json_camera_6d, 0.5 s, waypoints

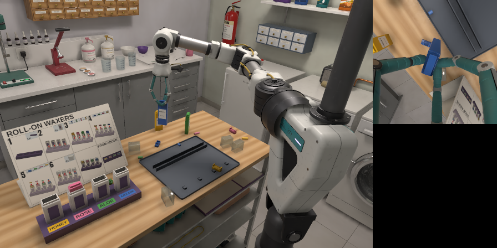R -115 -96 1265, -6 85 52, -38 46 -80, 11, tips 0 -22 199, 8 4 196, 0 5 198. Base. Camera 811, 6 -87 -49
{"arm": {"position": [-0.115, -0.096, 1.265], "rotation": [0.925, 0.244, -0.292, -0.375, 0.462, -0.803], "gripper": 0.011, "thumb": [0.000, -0.022, 0.199], "index": [0.008, 0.004, 0.196], "middle": [0.000, 0.005, 0.198]}, "base": [0.000, 0.000, 0.000]}

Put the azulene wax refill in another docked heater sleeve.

{"arm": {"position": [-0.154, -0.044, 1.157], "rotation": [0.997, 0.076, 0.002, -0.038, 0.527, -0.849], "gripper": 0.013, "thumb": [0.000, 0.001, 0.191], "index": [-0.009, -0.009, 0.188], "middle": [0.014, -0.020, 0.186]}, "base": [0.000, 0.000, 0.000]}
